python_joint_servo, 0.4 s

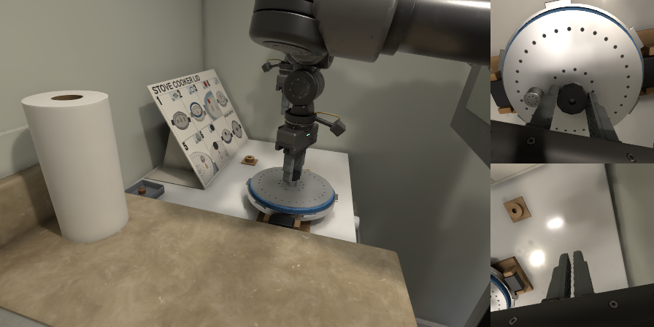R joints 120 -23 136 92 55 27 -156, 579 -257 161, 0 0 -100, 0 -100 0, 6. L joints 97 8 -103 103 -77 4 -12, 469 49 88, 0 -1 -100, 29 96 -1, 37. Torso joints 747. Base. Camera 360 645 391, 33 -84 -43, -92 -38 4
right.servo_j([2.098, -0.401, 2.381, 1.606, 0.968, 0.463, -2.719])
right.gripper.move(0.006)
left.servo_j([1.697, 0.132, -1.789, 1.793, -1.340, 0.074, -0.210])
left.gripper.move(0.037)
torso.move(0.747)
base.move(0.000, 0.000, 0.000)

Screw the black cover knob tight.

right.gripper.move(0.008)
left.servo_j([1.702, 0.130, -1.798, 1.792, -1.330, 0.079, -0.323])
left.gripper.move(0.000)
